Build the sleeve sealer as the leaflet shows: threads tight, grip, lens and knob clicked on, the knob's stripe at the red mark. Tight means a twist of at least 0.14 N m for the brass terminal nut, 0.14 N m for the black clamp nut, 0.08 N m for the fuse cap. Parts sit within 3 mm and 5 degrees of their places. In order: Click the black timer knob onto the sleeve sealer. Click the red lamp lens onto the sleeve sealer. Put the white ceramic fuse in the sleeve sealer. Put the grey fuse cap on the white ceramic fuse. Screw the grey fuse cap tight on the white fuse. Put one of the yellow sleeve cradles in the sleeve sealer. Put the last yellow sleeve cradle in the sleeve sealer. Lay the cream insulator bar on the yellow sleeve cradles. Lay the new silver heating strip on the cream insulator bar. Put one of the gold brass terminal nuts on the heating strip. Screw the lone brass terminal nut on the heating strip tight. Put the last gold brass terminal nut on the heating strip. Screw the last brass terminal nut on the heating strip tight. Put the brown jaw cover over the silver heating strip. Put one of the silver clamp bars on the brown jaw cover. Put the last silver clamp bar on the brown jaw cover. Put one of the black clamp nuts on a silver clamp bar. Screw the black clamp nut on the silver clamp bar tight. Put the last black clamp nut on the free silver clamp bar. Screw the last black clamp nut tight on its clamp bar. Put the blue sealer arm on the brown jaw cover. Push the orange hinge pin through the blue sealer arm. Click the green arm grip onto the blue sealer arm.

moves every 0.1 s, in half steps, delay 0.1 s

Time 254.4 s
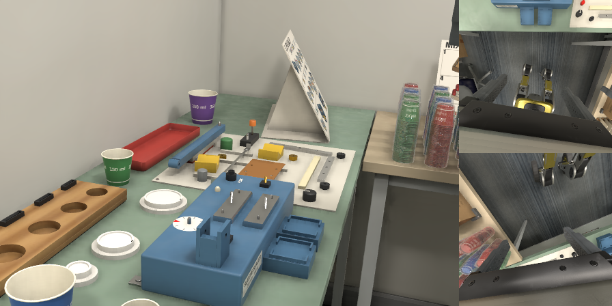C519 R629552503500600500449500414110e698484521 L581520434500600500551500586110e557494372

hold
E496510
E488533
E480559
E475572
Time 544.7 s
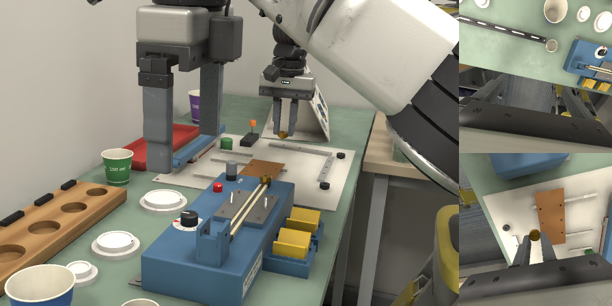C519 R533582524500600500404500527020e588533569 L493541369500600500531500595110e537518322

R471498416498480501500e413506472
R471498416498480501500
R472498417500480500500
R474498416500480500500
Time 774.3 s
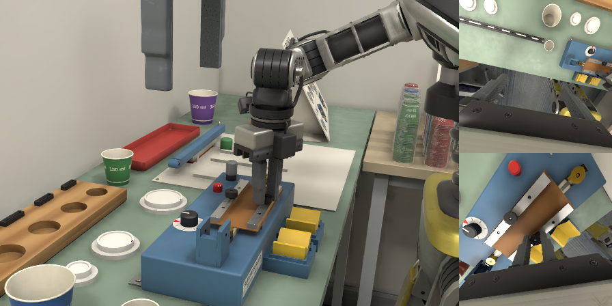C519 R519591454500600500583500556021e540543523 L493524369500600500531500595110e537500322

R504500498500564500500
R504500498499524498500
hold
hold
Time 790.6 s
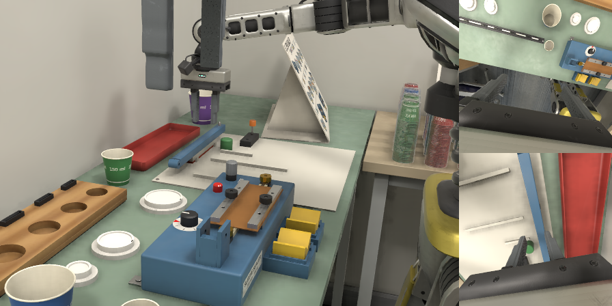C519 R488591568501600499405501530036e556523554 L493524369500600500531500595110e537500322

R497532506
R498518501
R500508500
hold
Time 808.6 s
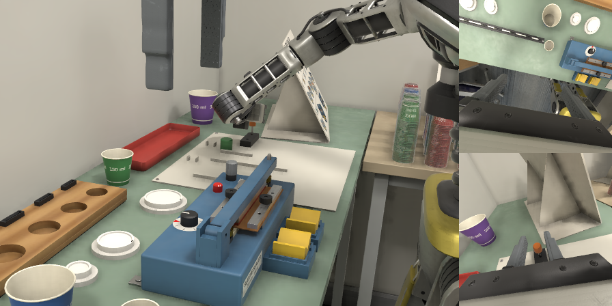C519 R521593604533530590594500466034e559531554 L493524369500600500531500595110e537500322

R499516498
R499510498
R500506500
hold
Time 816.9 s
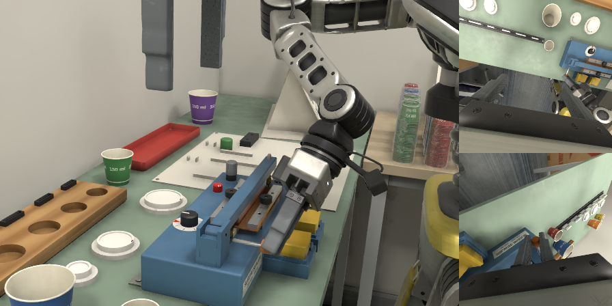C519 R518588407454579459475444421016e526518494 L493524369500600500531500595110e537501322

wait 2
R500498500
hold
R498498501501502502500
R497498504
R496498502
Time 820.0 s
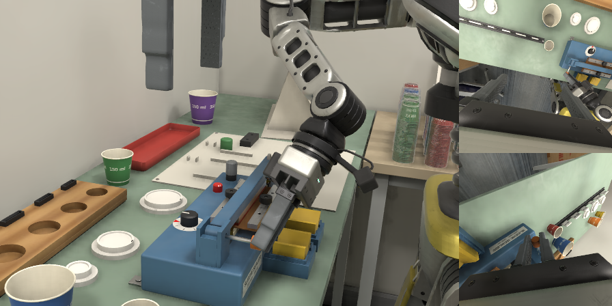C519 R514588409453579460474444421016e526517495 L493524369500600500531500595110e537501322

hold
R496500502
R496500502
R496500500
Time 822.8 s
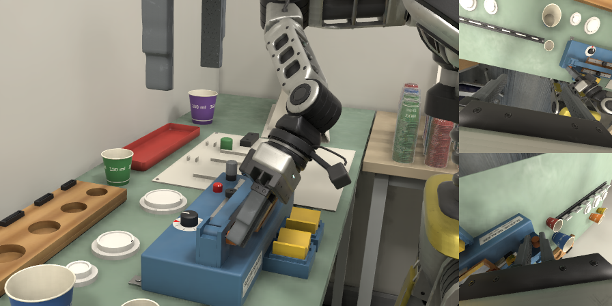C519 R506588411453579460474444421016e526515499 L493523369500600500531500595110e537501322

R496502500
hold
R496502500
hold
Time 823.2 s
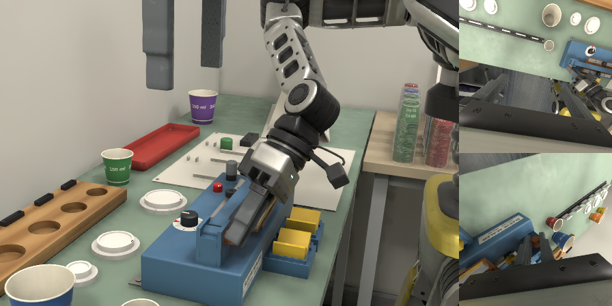C519 R506588411453579460474444421016e526515499 L493523369500600500531500595110e537501322

R496502500
R496502500
R494502501
hold
R500500500
hold
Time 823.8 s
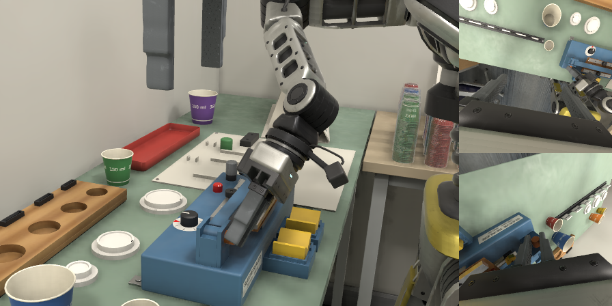C519 R505588412453579460474444421016e526515499 L493524369500600500531500595110e537501322

hold
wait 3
R499502498500500500531
hold
hold
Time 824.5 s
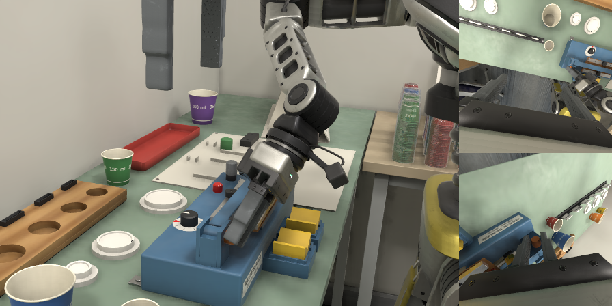C519 R505588411453579460474444421037e526515499 L493523369500600500531500595110e537501322

R500500500
hold
hold
R504492503
R514478509
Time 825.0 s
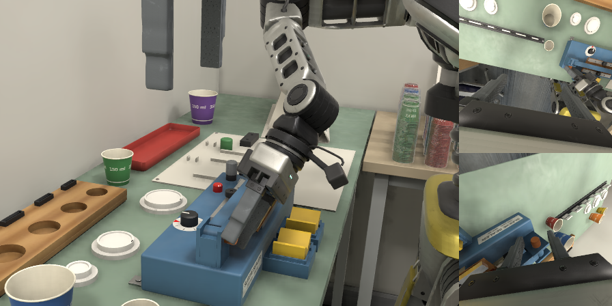C519 R506587411453579460474444421047e526515499 L493524369500600500531500595110e537501322

R521466518502504499500
R522462529503510494500
R520468537507516487500
R513478541509522482500
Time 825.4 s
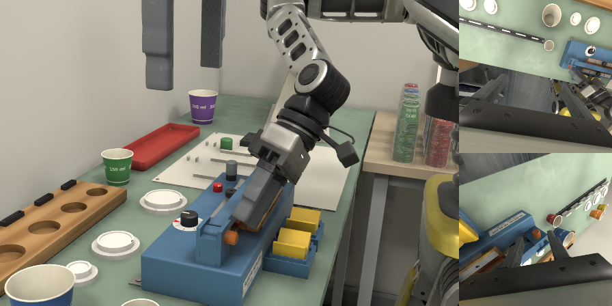C519 R510581416453581464469447421047e526511502 L493524369500600500531500595110e537501322

R508486541510526481500
R505488540510528481500
R506488542509528479500
R506486542509528479500
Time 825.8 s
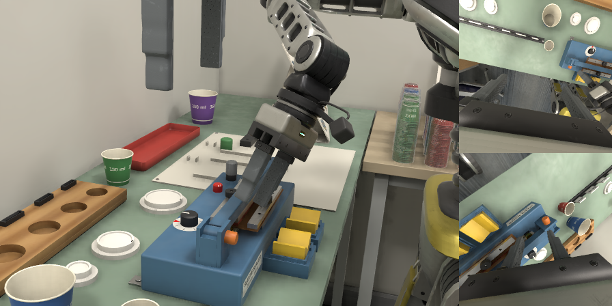C519 R511577425460589478447458426047e526506505 L493524369500600500531500595110e537501322

R505486540510526481500
R504488541510526481500
R505488543510528481500
R505490543509528479500
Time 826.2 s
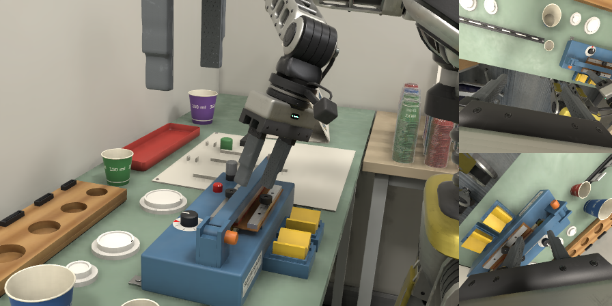C519 R513575434470595491428472436047e527504508 L493524369500600500531500595110e537501322

R506490549508528480500
R504492563503530485500
R501494579500532491500
R498498587498532492500
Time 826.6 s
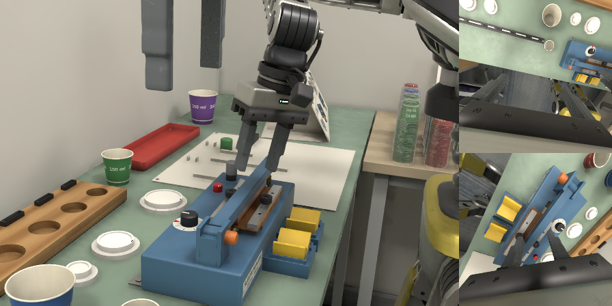C519 R514573446482598500413484453047e528502514 L493524369500600500531500595110e537501322

R498500591497534490500
R498500594497534490500
R496500595498534492500e542494575
R497500592498534492500
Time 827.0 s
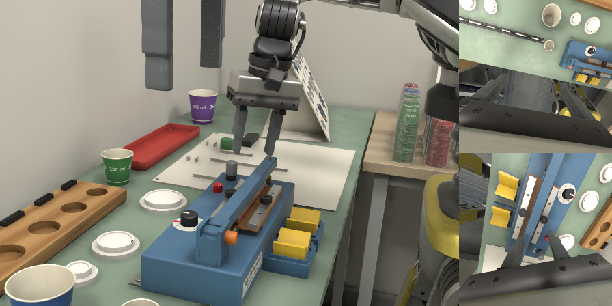C519 R513572466488599502404489476047e535502531 L493524369500600500531500595110e537501322

R495500589498532492500
R495500589497532490500
R494500591497534490500
R497500592498534492500
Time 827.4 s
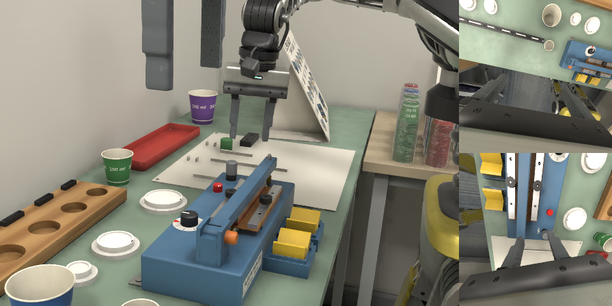C519 R512572485495600501400495501047e545502546 L493524369500600500531500595110e537501322

R497502592499530494500
R494506591499524494500
R491512591498518496500e547502534
R491516591499510498500
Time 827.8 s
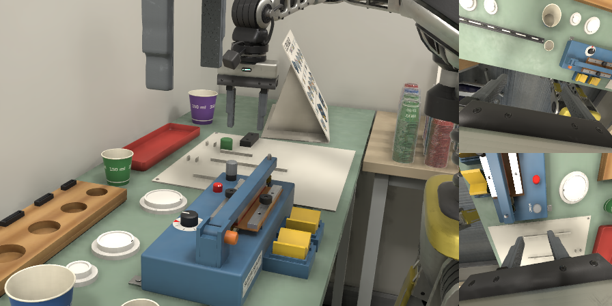C519 R511573504500600500402500521047e557503556 L493523369500600500531500595110e537501322

R491516591
R491520591502502499500
R490520589502504499500
R489522587
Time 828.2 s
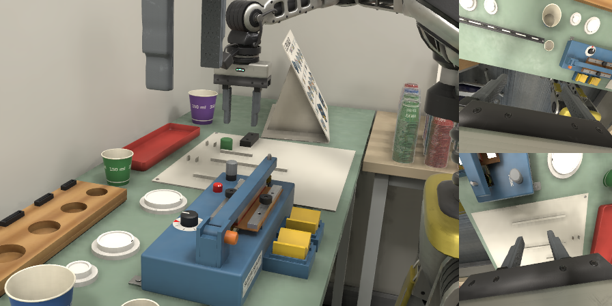C519 R509578526501600500403501525047e568506563 L493524369500600500531500595110e537501322

R489522587501504502500
R490522589
R491522591500502500500
R490520591500504500500
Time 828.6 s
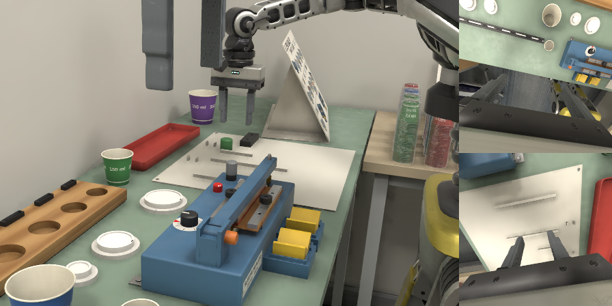C519 R507582543500600500404500527047e573508565 L493524369500600500531500595110e537501322

R490518591
R489518591
R490520589501504502500e490506498
R488526583
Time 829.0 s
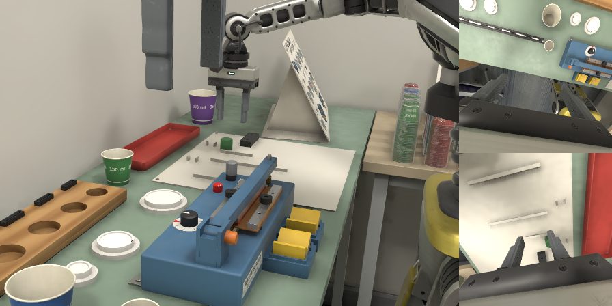C519 R505587564500600500404501530047e574510565 L493524369500600500531500595110e537501322

R487534575
R493546556502502499500
R495548537
R496540522
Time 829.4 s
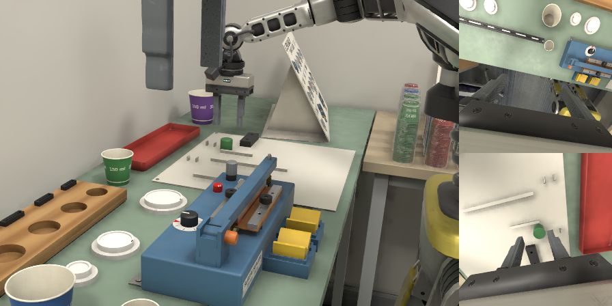C519 R503594576501600500405501531047e570514564 L493523369500600500531500595110e537501322

R499526514
R497514508
R497506504
hold
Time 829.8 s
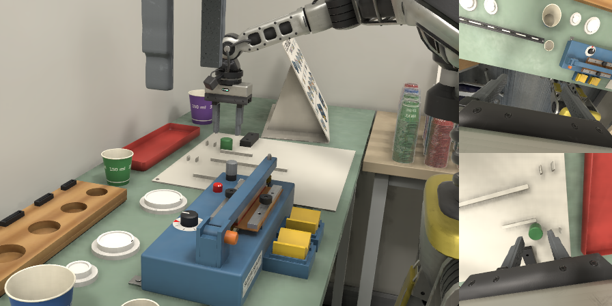C519 R503599579500600500405500531047e568517562 L493524369500600500531500595110e537501322

hold
hold
R500512500
R500526500
R499530498
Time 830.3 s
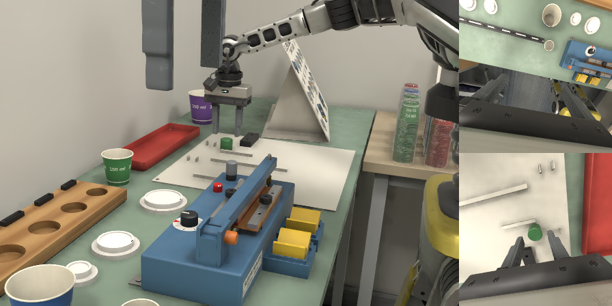C519 R503601579500600501405500531047e567518562 L493524369500600500531500595110e537501322

R499528498
R499520498
R500514500
hold
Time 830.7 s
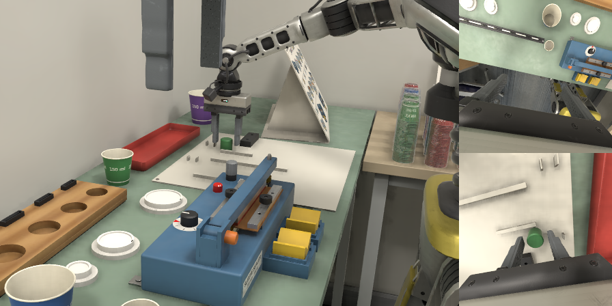C519 R503606579500600501405500531047e566521561 L493524369500600500531500595110e537501322

hold
hold
R500500500500500500460
R500500500500500500460
R500500500500500500460
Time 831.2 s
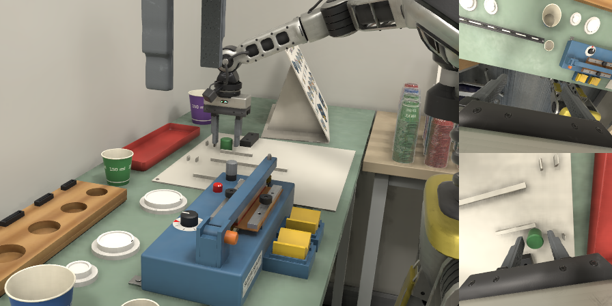C519 R503606579500600501405500531045e565521561 L493524369500600500531500595110e537501322

R500500500500500500490
R500500500500500500490
R500500500500500500490
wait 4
R500482500
R501460497
R502436495
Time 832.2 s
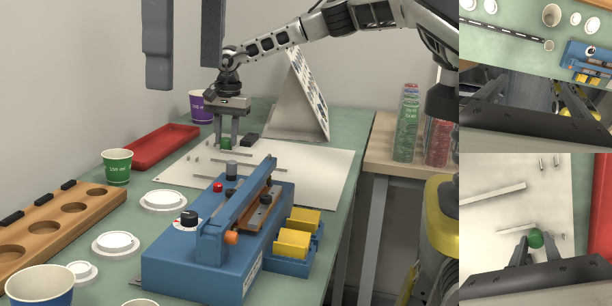C519 R503605579500600501405500531030e566521561 L493524369500600500531500595110e537501322

R504424486498498501500
R507426467
R511438444499500498500
R513450430
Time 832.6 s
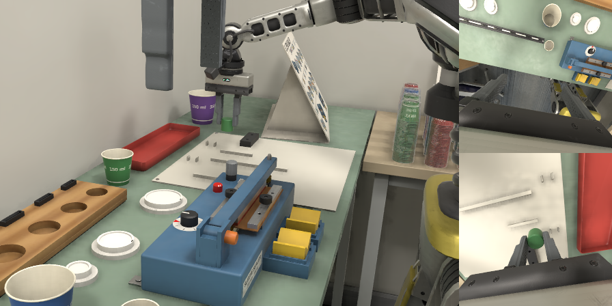C519 R503591575499600500405499530030e571513564 L493524369500600500531500595110e537501322

R513456423
R515458422e516474505 Le500500500
R518458423e511474503
R519456424
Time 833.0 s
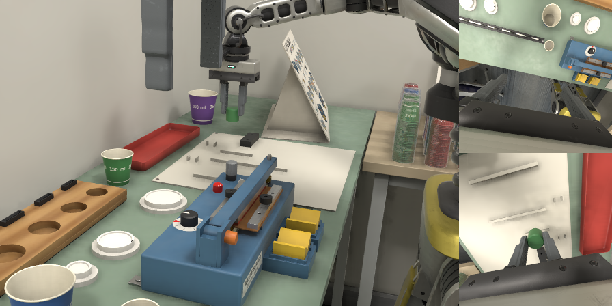C519 R507579557500600501405500530030e576506566 L493524369500600500531500595110e537501322

R516456424
R513460421
R512468415
R515482413
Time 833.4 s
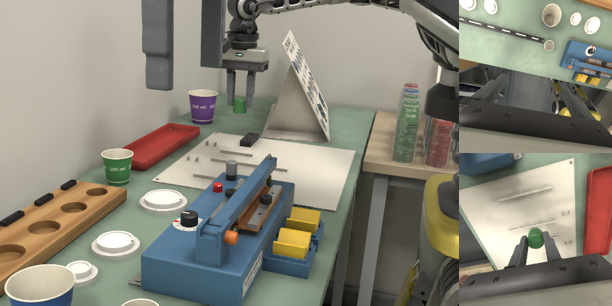C519 R510571543500600500405500531030e577504566 L493524369500600500531500595110e537501322

R520494413
R523502411
R524504413e471492488
R522502414e467490486
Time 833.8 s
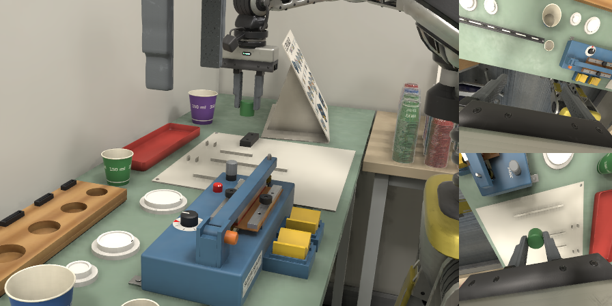C519 R514569524500600501405500531030e572503565 L493524369500600500531500595110e537501322

R520502415e459492479
R520504413
R519504411
R518504418
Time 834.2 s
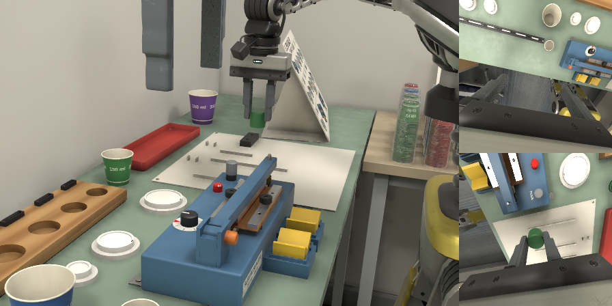C519 R518570504500600500405500531030e560501558 L493524369500600500531500595110e537501322

R515504431
R513502448
R510500463
R505500479
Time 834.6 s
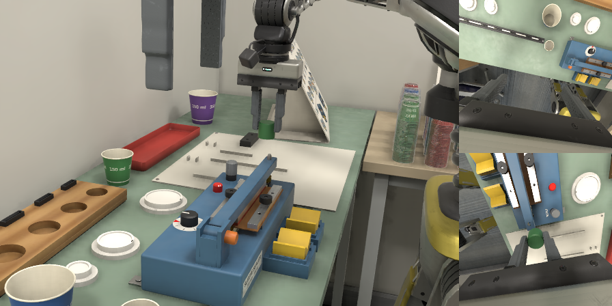C519 R521571491500600500405500531030e554501554 L493524369500600500531500595110e537501322

R502500490
R501500497
hold
hold
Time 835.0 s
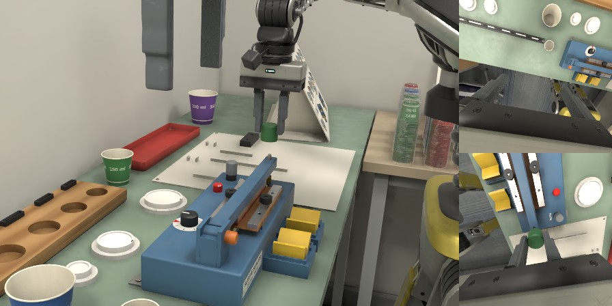C519 R522571488500600500405500531030e552501552 L493524369500600500531500595110e537501322

hold
R502512499
R504524498
R505528497
R504524498
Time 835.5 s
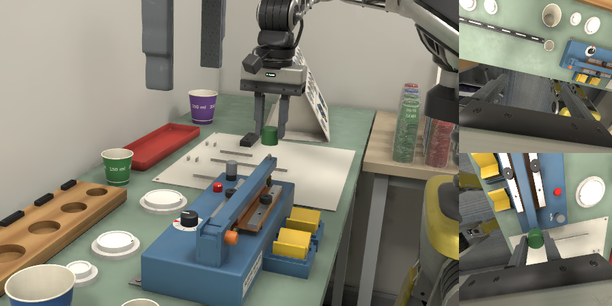C519 R523573488500600500405500531030e552503552 L493524369500600500531500595110e537501322

R502518499
R500512500
hold
hold
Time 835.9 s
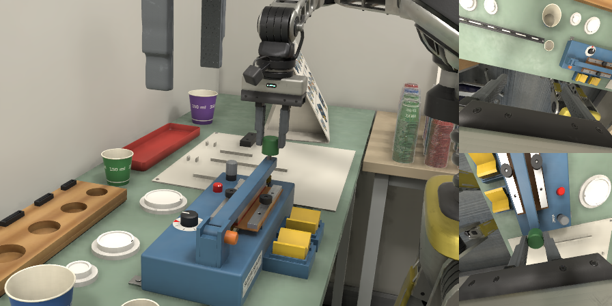C519 R523577488500600500405500531030e551505552 L493524369500600500531500595110e537501322

hold
R500502500
R500504500
R500506500
R499506498
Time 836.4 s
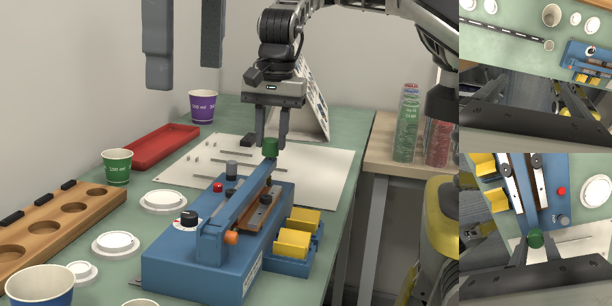C519 R523578487500600500405500530030e551505552 L493524369500600500531500595110e537501322

R500508500
R500508500
R498506501
R498506501
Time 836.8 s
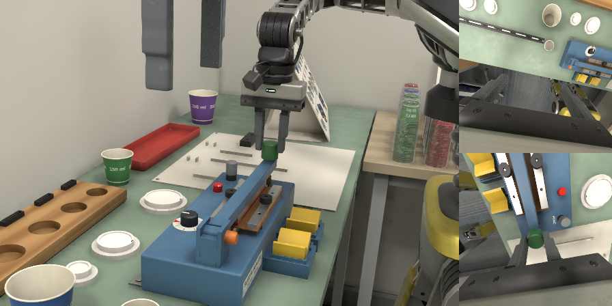C519 R523579487500600500405500531030e551506551 L493524369500600500531500595110e537501322

R500506500
R500506500
R500508500
hold
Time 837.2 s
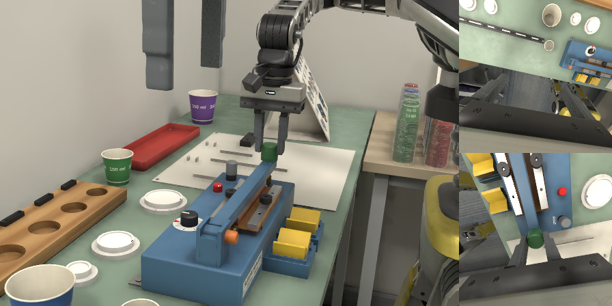C519 R523580487500600500405500530030e550507551 L493524369500600500531500595110e537501322

R500500500
hold
hold
hold
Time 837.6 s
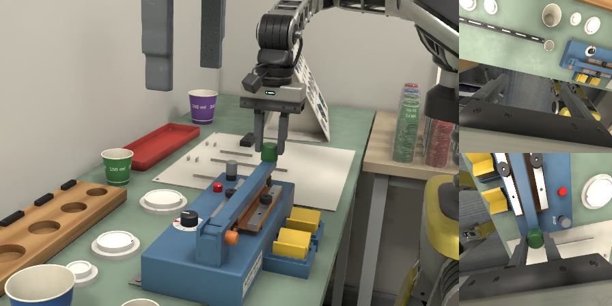C519 R523580487500600500405500530030e550507551 L493524369500600500531500595110e537501322

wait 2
R501502502
R501504502
hold
R500506500
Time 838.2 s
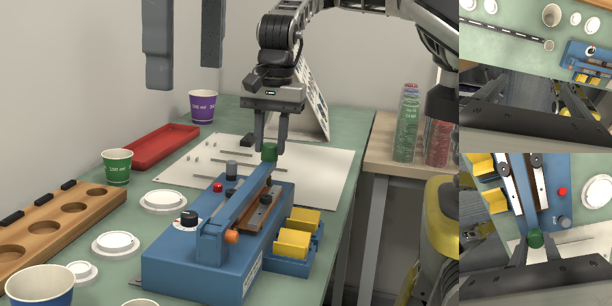C519 R523580487500600500405500530030e551507551 L493524369500600500531500595110e537501322

hold
hold
hold
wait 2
R498502501
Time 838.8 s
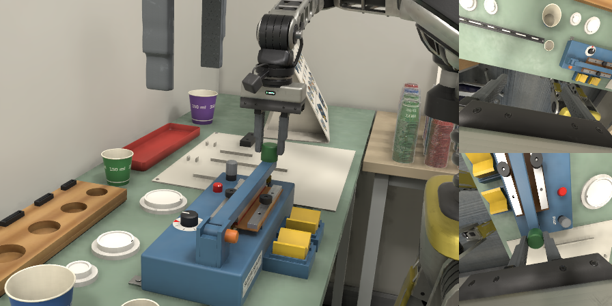C519 R523580487500600500405500530030e550507551 L493524369500600500531500595110e537501322

R500498500
R500494500
R501492502
R500492500
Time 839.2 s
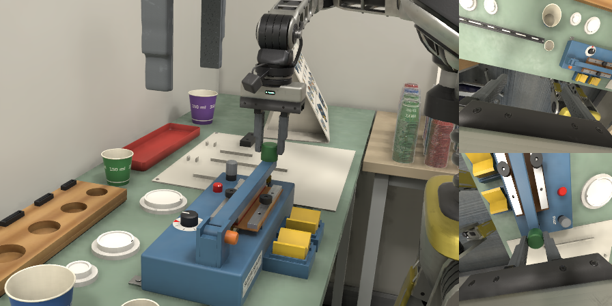C519 R523580487501600500405501531030e550507551 L493524369500600500531500595110e537501322

hold
hold
hold
hold
